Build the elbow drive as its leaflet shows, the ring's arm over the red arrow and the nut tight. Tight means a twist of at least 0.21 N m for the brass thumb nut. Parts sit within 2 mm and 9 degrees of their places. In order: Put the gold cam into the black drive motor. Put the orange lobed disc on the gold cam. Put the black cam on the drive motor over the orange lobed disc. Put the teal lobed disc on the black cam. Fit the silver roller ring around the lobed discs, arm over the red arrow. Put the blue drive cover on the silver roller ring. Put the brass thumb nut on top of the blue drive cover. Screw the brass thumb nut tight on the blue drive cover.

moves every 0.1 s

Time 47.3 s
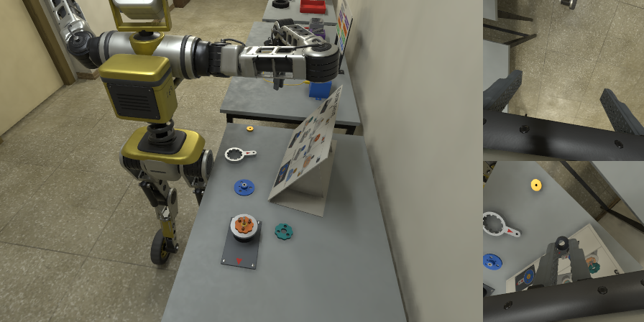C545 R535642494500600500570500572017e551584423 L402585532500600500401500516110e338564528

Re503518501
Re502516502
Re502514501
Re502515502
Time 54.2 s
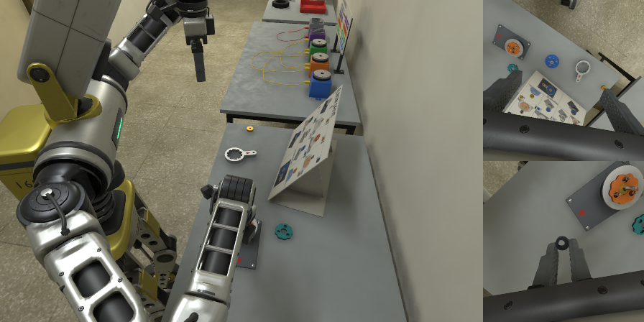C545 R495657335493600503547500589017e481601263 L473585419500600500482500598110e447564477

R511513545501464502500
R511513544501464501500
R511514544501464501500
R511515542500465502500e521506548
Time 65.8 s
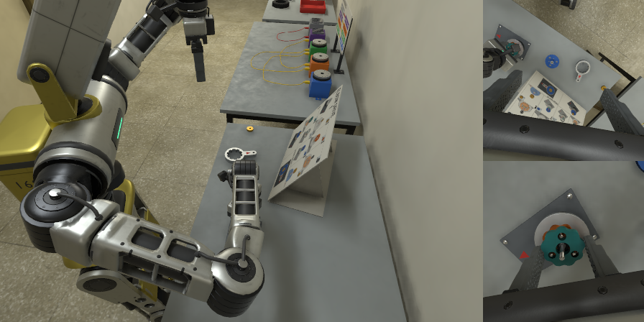C545 R502683368500600500550500587056e497616297 L472585419500600500482500598110e447564477

R499501499
R499502499
R499502501
R500502500
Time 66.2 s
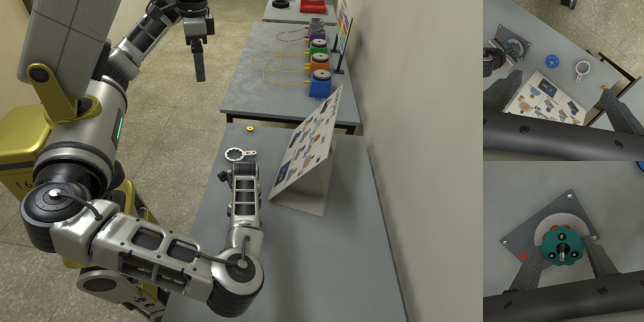C545 R502683368500600501550499587056e497616297 L472585419500600500482500598110e447564477

R502503499
R501502499
R500502500
R500502500
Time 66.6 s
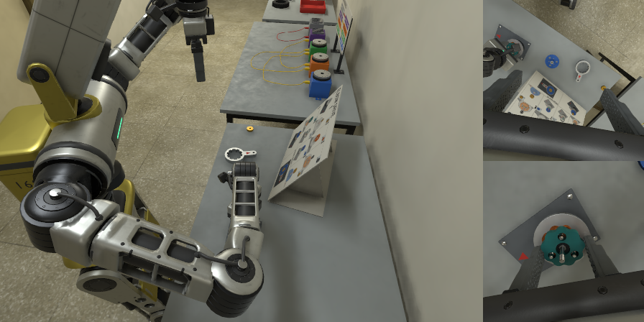C545 R502684368500600501550500587056e497617296 L472585419500600500482500598110e447564477

R500503500
hold
hold
R500501500500499500514
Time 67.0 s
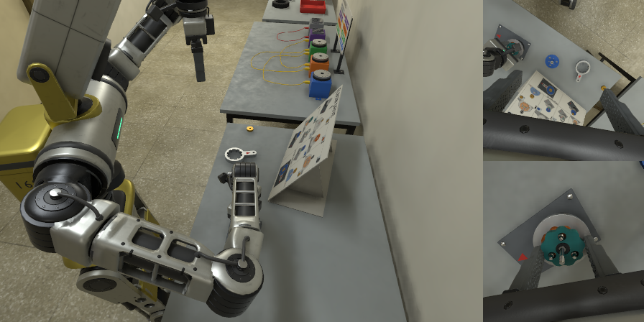C545 R502685368500600500550500587056e497617297 L472585419500600500482500598110e447564477

hold
hold
hold
R500498500 L500501500500499500494
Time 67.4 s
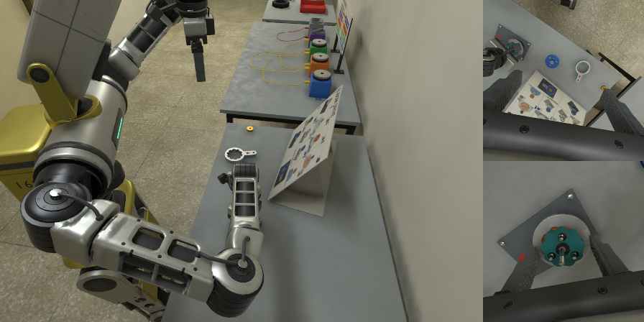C545 R502685368500600500549500587070e497617297 L472585419500600500481500598110e447564477

R500491500 L502508503500495500500e494499504
R500482500 L504517507500488500500e487499509
R500472497 L506529512500479500500e481500513
R501467491 L508540515500472500500e482508515
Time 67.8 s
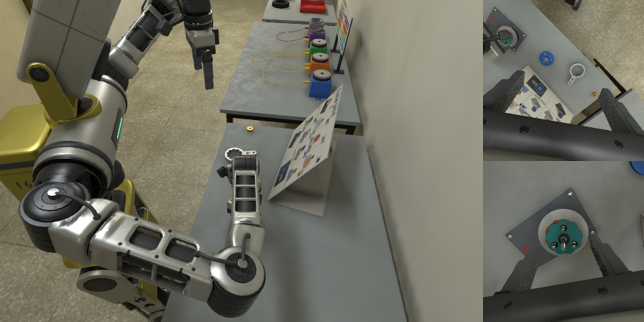C545 R502676367500600501549499587070e497614295 L475595422500600500459500591104e443564481

R505472473 L509547518500467500500e486517516
R508481454 L510551519500464500500e488521516
R509491443 L511552519500463499500
R510497441 L510552519500463499500
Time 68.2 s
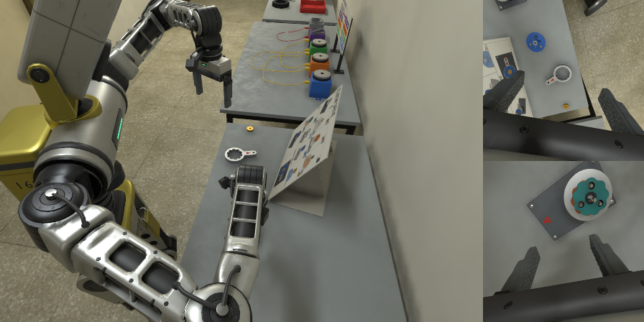C545 R505669347500600501549499587070e492608279 L479618430500600500418500557104e437573487

R510500441499500500500e470490453 L510552520500463500500
R510500441e468488458 L511552520500463500500
R510501441 L511552519500464500500
R510502443 L510552519500463500500
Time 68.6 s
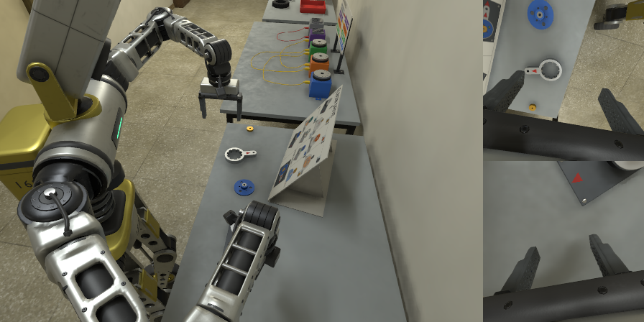C545 R510669321500600500549500587070e478603260 L484640439499600500400499505104e435582491

R509501450 L510552520500463499500
R507500460 L511552520500463499500
R505500473 L511552521500463500500
R503500484 L511552521501463500500
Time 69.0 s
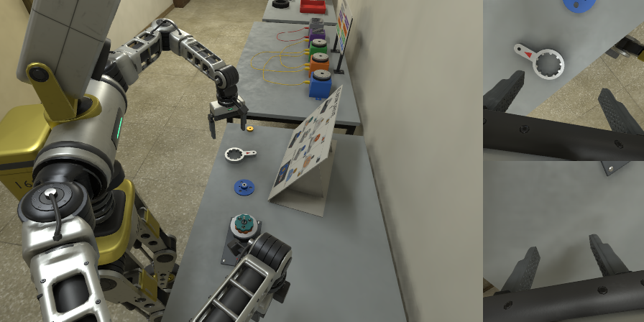C545 R512669306500600500549500587070e467602252 L488663448499600500413499451104e434591493

R502500493 L511553519501463500500
L510553517500465499500
L508547514500474499500
R500500500 L506539510500484499500
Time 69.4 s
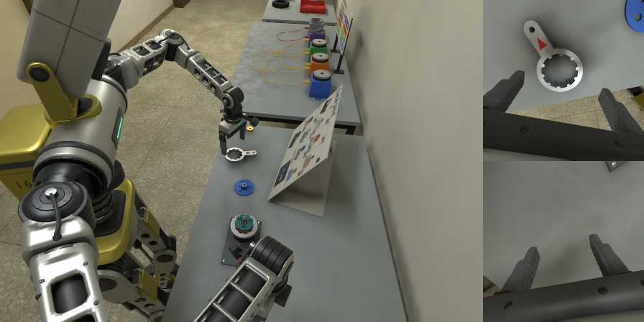C545 R513669305500600500549500587070e466602251 L492685455499600500443500418104e437599492

L504527505500493499500
L501516502
L501507500
hold
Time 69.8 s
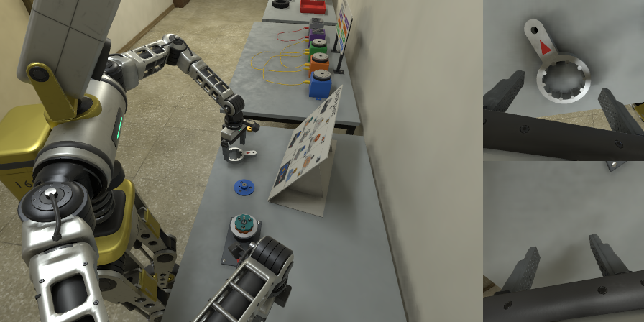C545 R513669305500600500549500587070e466602251 L493691456500600500446500416104e439603491

hold
hold
L499504500e503497499
L499509500e504501498
L500512500500499500500e503505498
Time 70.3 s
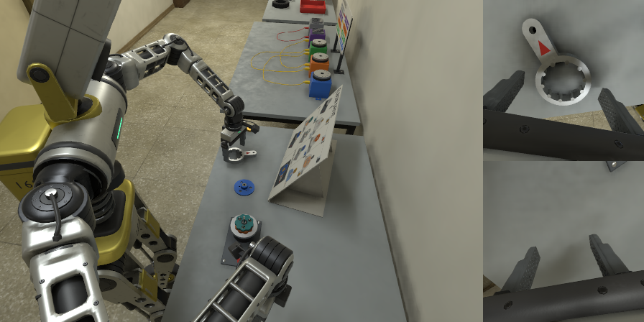C545 R513669305500600500549500587070e466602251 L492693456500600500446500416104e440603490

L499513500
L499510499
L500506499
hold
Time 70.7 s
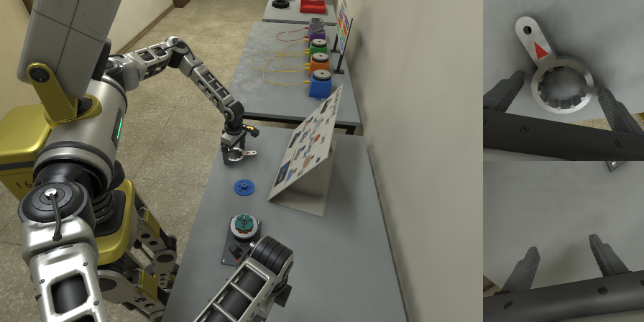C545 R513669305500600500549500587070e466602251 L492697455500600500446500416104e441605489

hold
L500500500500500500460
L500500500500500500460
L500500500500500500460
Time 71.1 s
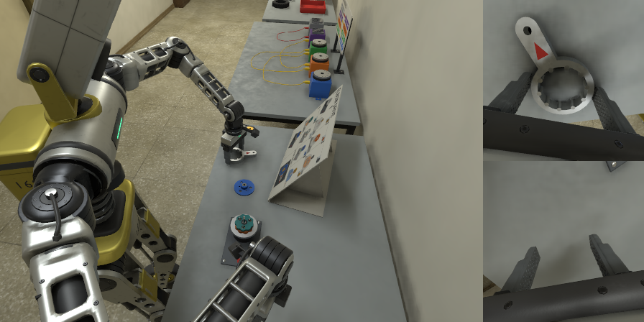C545 R513669305500600500549500587070e466602251 L492698455500600500446500416086e441605489

L500500500500500500460
L500500500500500500490
L500500500500500500490
L500500500500500500490
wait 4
L500491500
L500480498500502500500
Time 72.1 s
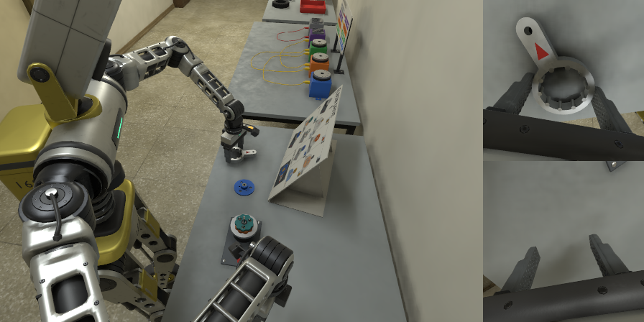C545 R513669305500600500549500587070e466602251 L492696455500600500446500416079e440604490

L501467491500512500500
L501459481500523500500
L504460465500531500500
L505468451500534500500e527486486
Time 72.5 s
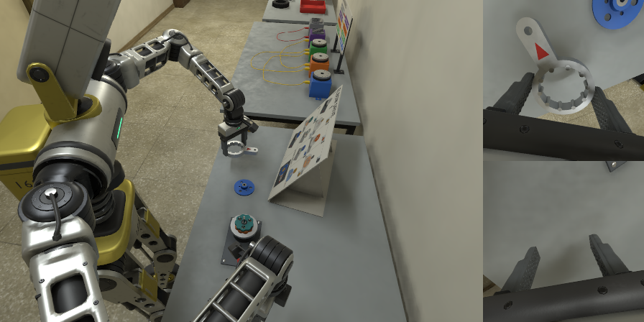C545 R513669305500600500549500587070e466602251 L493679444500600500420500441079e441599490

L506477443500535500500e536489478
L506484441500535500500e539493472
L507489440500535500500e540496467
L507492440500535500500e539498463
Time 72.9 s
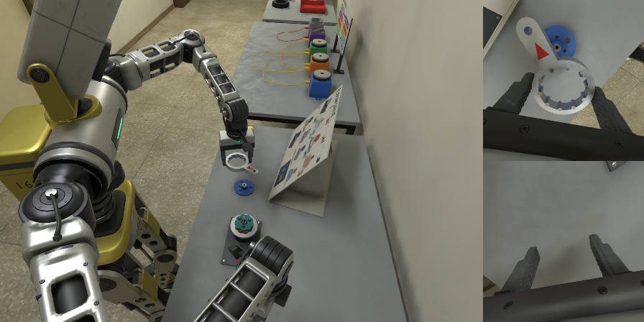C545 R513669305500600500549500587070e466602251 L496673418500600501401500490079e458595478

L507492439499535500500e536499460
L507491439499535500500e533499457
L507492439499535500500e530501453
L507493439500535500500e526501451
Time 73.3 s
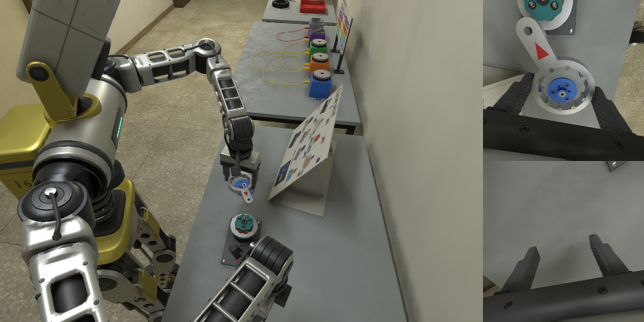C545 R513669305500600500549500587070e466601251 L499669392499600500409499542079e472595459

L506494439499535500500e522500448
L506497442499533500500
L504508454499522499500
L502520469499511499500
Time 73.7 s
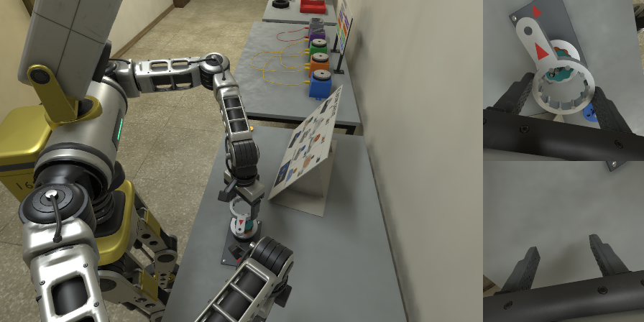C545 R513669305500600500549500587070e466602251 L501671369500600500433500574079e480596438

L501522485500504500500
L501517496500501500500
L501511500
L500506501
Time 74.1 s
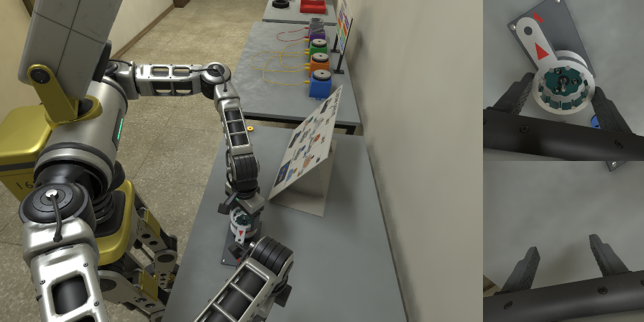C545 R513669305500600500549500587070e466602251 L501678367500600500435500576079e481601433

L500503500
L500502500
L500501500
L500501500
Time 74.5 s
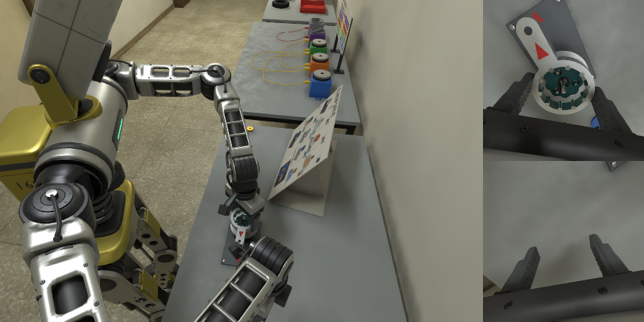C545 R513669305500600500549500587070e466602251 L501679367500600500435500576079e481602433

hold
hold
hold
Re500495500 L500503500500500500508
L500506501
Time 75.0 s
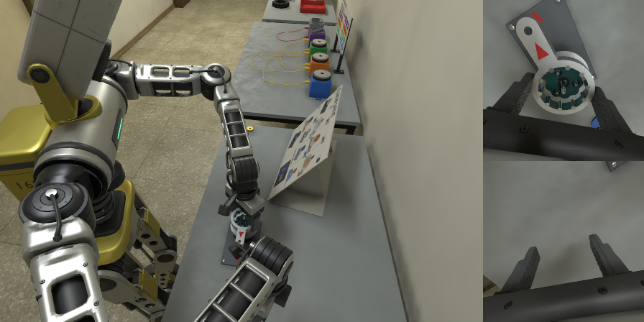C545 R513669305500600500549500587070e466601251 L501680367500600500435500576079e481602432

L500507501
L500506500
L500504499
L500504500
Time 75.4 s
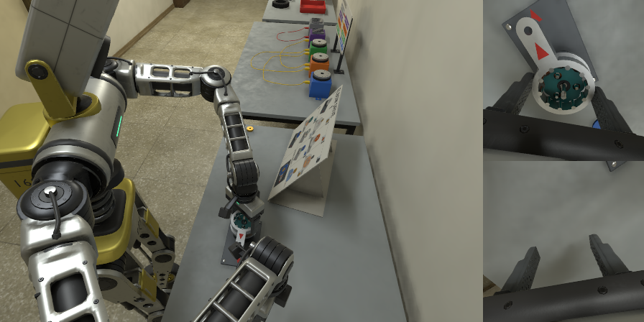C545 R513669305500600500549500587070e466601251 L502682367500600500435499576080e481603432

L500505500
L500505500
L500505500
L501505501
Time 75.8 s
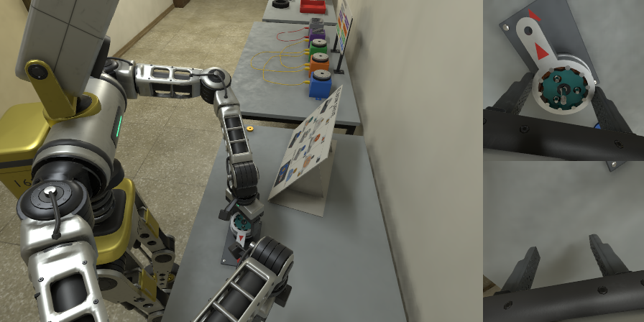C545 R513669305500600500549500587070e466601251 L501684367500600500435500576080e480605431

hold
L500501500
hold
hold
L500501500500500500515
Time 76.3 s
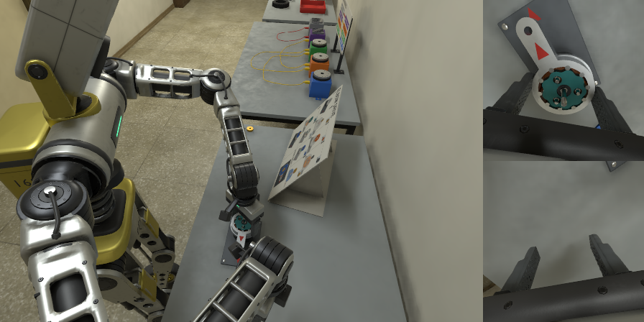C545 R513669305500600500549500587070e466601251 L502686367500600500435500576080e480605431

hold
hold
hold
L500495500
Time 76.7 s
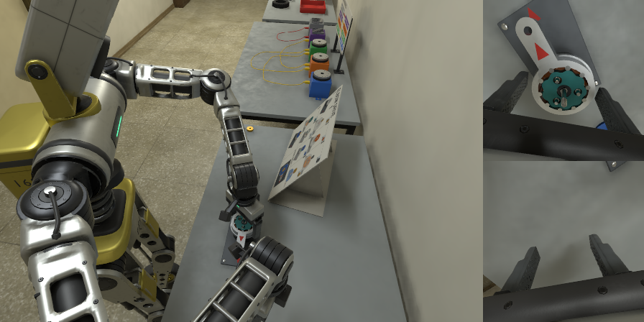C545 R513669305500600500549500587070e466601251 L502686367500600500435500576095e480605431

L499486500
L500476501500498500500
L500467503500497500500
L500471518500491500460
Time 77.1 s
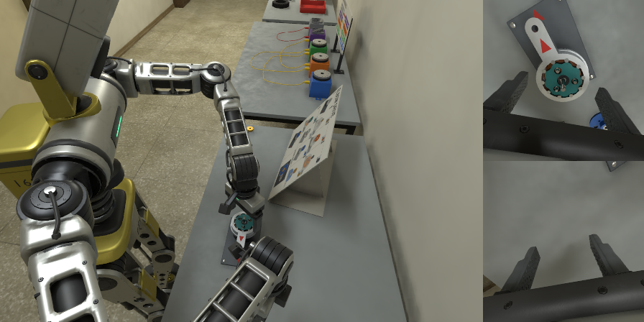C545 R513669305500600500549500587070e466601251 L502676368500600500433500574095e481600434

L501486541500482500460
L501503558500476501460
L500513562500475501500
L499519560500474500500
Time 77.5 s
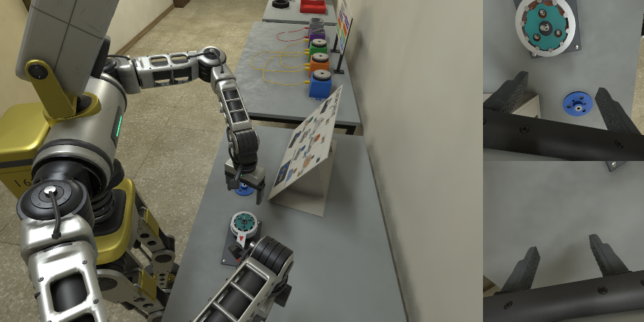C545 R513669305500600500549500587070e466601251 L502674386500600500415500553095e475598453

L500522559500474500464
L501524551500477500500
L500525539501483500500
L500522525501489500500
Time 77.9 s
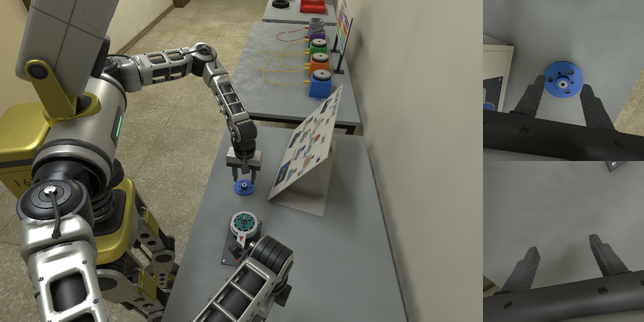C545 R513669305500600500549500587070e466601251 L502685411500600500402500518050e467602468

L500517512
L500510504500499500500
L501504501
hold
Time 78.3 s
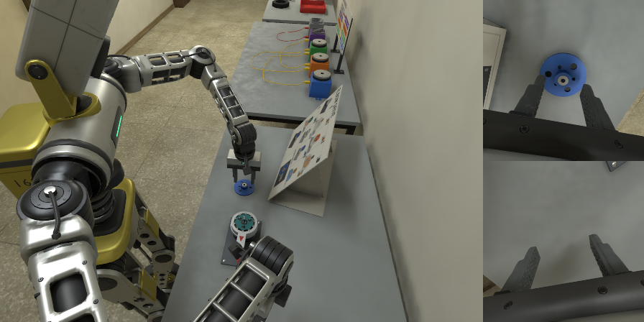C545 R513669305500600500549500587070e466601251 L502690415500600500401500513050e465604469

hold
hold
L500505500
L500510500
L500514500e503505495
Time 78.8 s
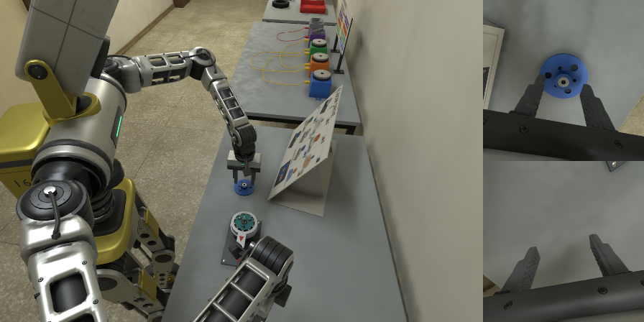C545 R513669305500600500549500587070e466601251 L502692415500600500401500514050e466605468

L500514500
L500510500
L500505500
L500502500
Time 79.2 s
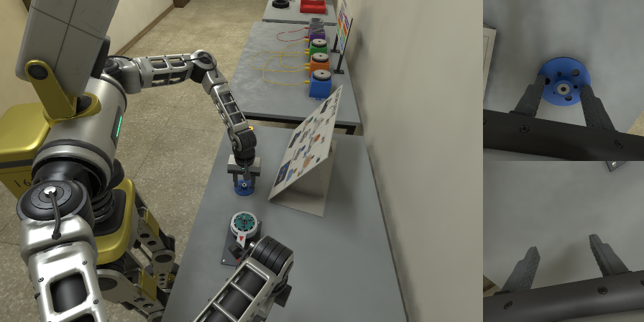C545 R513669305500600500549500587070e466601251 L502697415500600500401500514050e466607467

hold
L500500500500500500460
L500500500500500500460
L500500500500500500460
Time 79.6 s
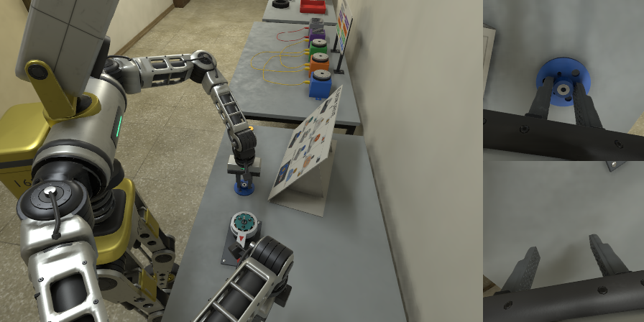C545 R513669305500600500549500587070e466601251 L502697415500600500401500514024e466607467

L500500500500500500490
L500500500500500500490
L500500500500500500490
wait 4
L500492500
L500481499
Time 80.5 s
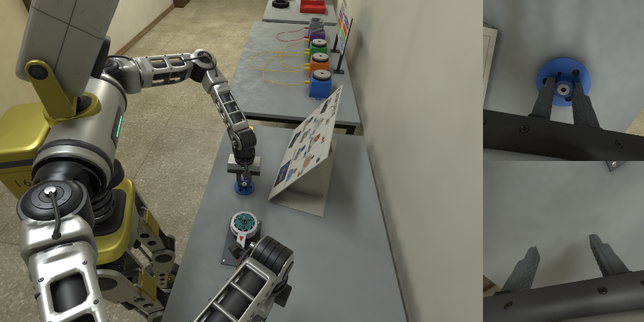C545 R513669305500600500549500587070e466601251 L502695415500600500401500514024e466607467

L500468494500505500500
L500460487500511500500
L500460473500514500500
L499465460500515500500
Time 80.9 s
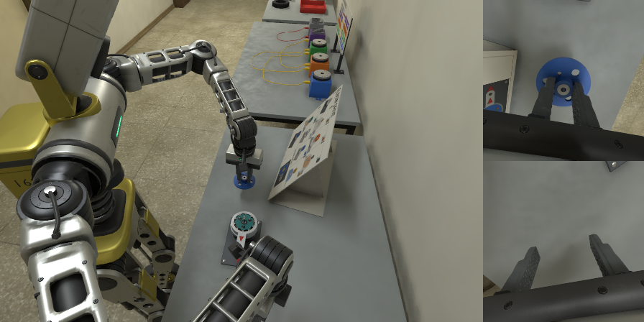C545 R513669305500600500549500587070e466601251 L502678406500600500404500529024e468599467

L499472451501516501500
L499479448501517501500
L500484446500517500500e520493459
L500487446499516500500e516494457
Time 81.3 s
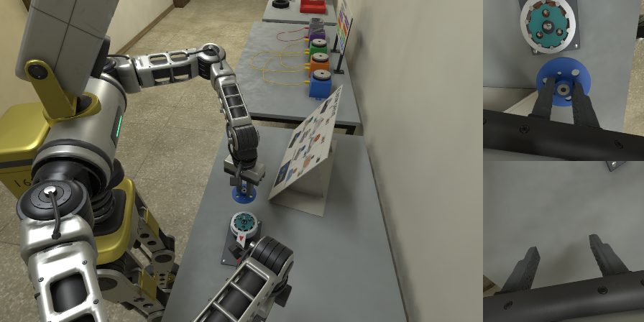C545 R513669305500600500549500587070e466601251 L502670386500600501413499550024e476595451

L500492452499513500500
L500499460500511499500
L500504473500507499500
L500507484
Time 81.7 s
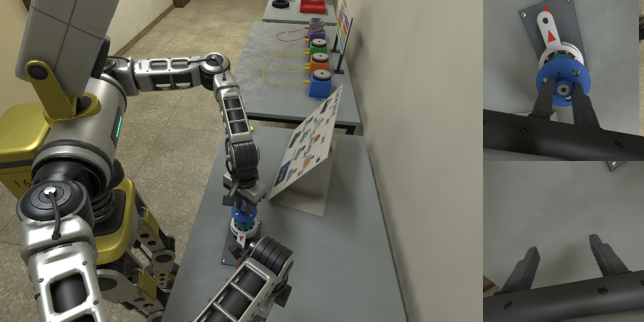C545 R513669305500600500549500587070e466601251 L502670368500600501423500564024e481596435

L500507494499501500500
L500505498
L500503500
L500502500
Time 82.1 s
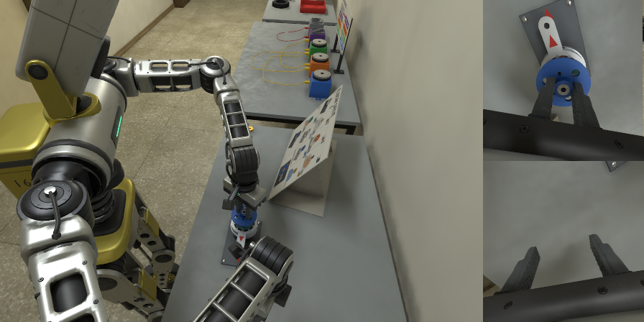C545 R513669305500600500549500587070e466601251 L502672367500600500423500564024e481597434

L500502501
hold
hold
L500500500
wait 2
L501502499500499500509
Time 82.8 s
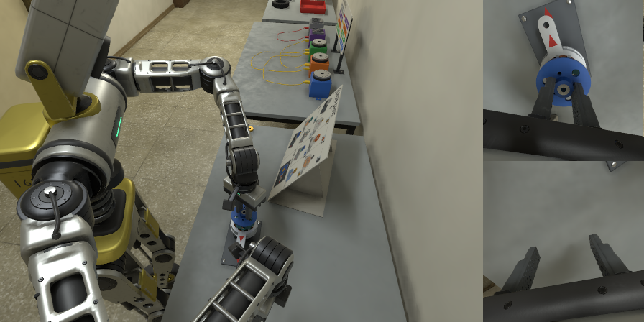C545 R513669305500600500549500587070e466601251 L502672367500600500423500564024e481597434

L501504499
L500504500
L500504500500500500509
L500504500
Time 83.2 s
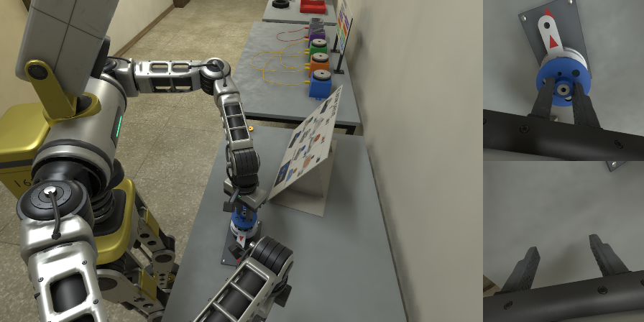C545 R513669305500600500549500587070e466601251 L502674367500600500423500563025e481598433

L500504500
hold
hold
hold
L500504500500500500508
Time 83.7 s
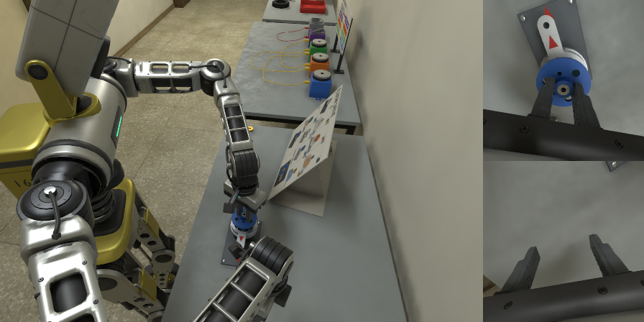C545 R513669305500600500549500587070e466601251 L502675367500600500423500563025e481599433

L500508500
L500510500
L500509499
L500508499
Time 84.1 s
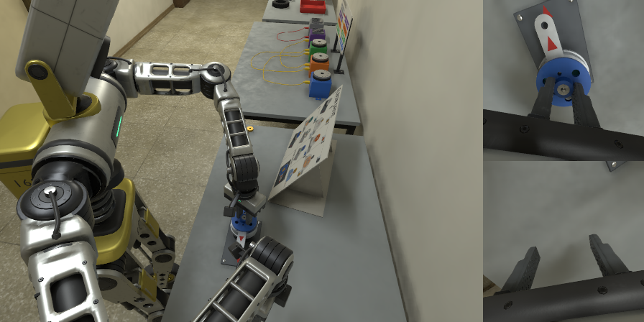C545 R513669305500600500549500587070e466601251 L502679367500600500423500563025e481601433

L500506500
L501505500
L501504500
hold
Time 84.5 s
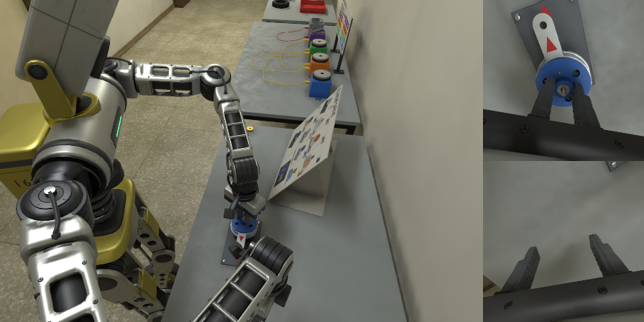C545 R513669305500600500549500587070e466601251 L502681367500600500423500563025e481602432

hold
L500501499500500500515
hold
L500501500
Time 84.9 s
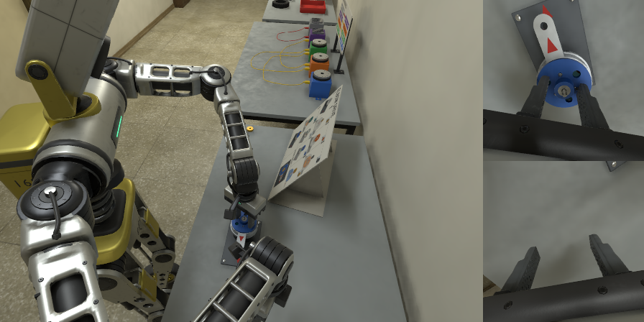C545 R513669305500600500549500587070e466601251 L502681367500600500423500563040e481603432

hold
L500496500
L500487500
L500479505500499500500
L501475515500496500500
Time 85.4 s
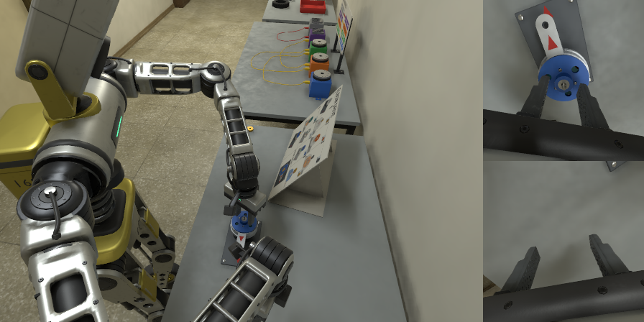C545 R513669305500600500549500587070e466601251 L502676368500600500422500563040e481600434

L502480531500493500514
L503490548500490500500
L504500559500488500500
L504505562500488500500
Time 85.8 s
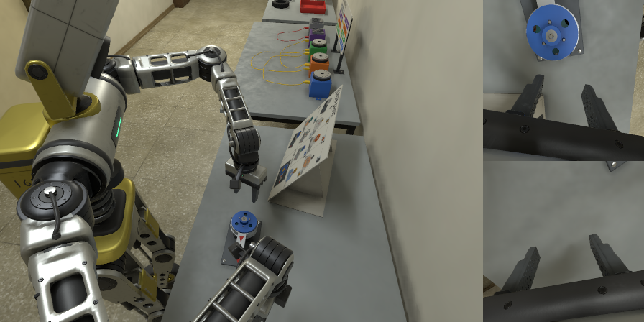C545 R513669305500600500549500587070e466601251 L503671387500600500414501552054e476595451

L503507561501488501500
L502507560501488501500
L502508560500489500500e475499538
L503509561500489500500e473498535
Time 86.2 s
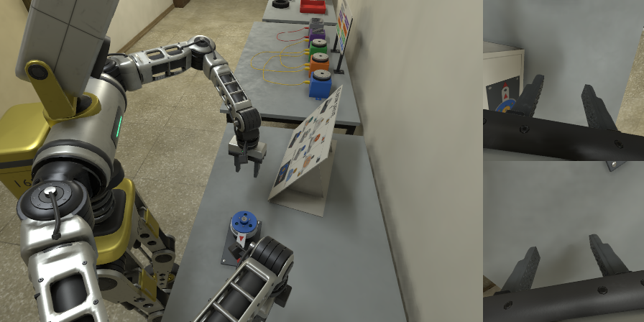C545 R513669305500600500549500587070e466601251 L504674413500600500407500536054e466595470

L504508561500488500500
L504507561501488500500
L503508561501488500500
L503508560500488500500
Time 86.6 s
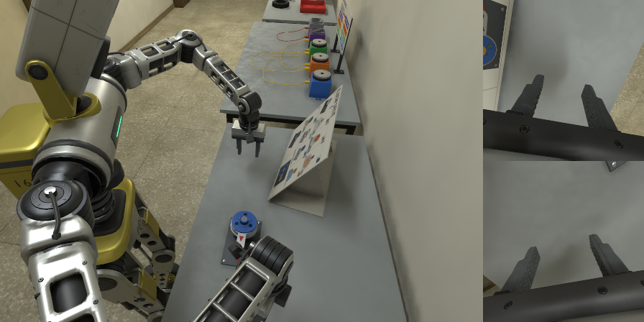C545 R513669305500600500549500587070e466601251 L506677440500600500402500518054e453596482

L503508561500488500500
L503507561500488500500
L502506561500488500500e482501511
L503506561501488500500e487500507
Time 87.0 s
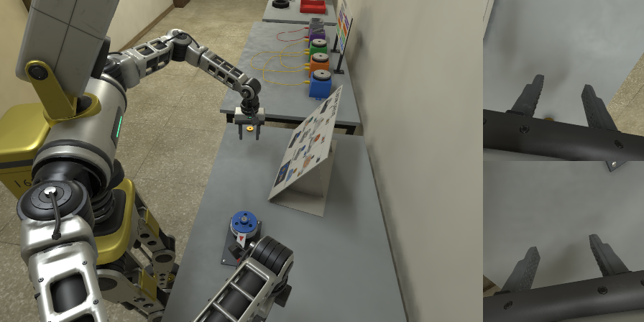C545 R513669305500600500549500587070e466601251 L507681466500600499400500500054e444598488

L503507561501488500500
L503510560500489500500
L503514553500491500500
L503517540501494500500
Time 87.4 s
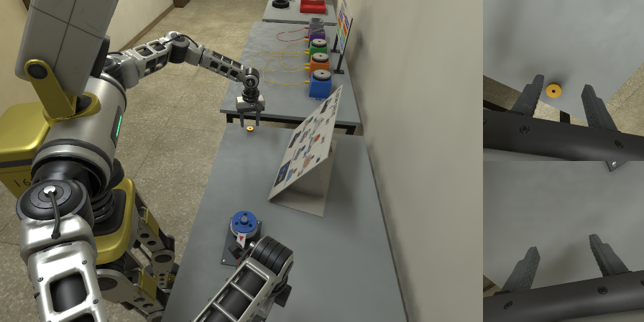C545 R513669305500600500549500587070e466601251 L508684489500600499401500485054e442601489

L502518526501497500500
L501515513
L500510505
hold
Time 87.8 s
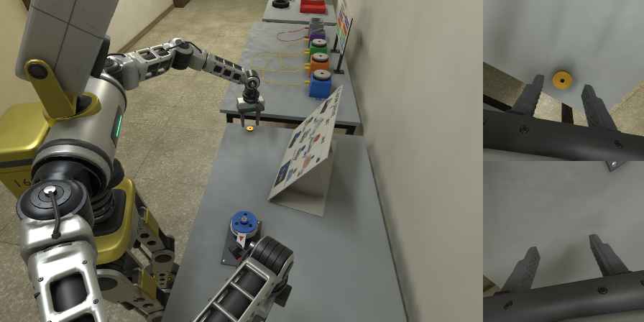C545 R513669305500600500549500587070e466601251 L508691499499600500402499481054e445605487

hold
hold
L501505501500498500500
L501511501500496500500
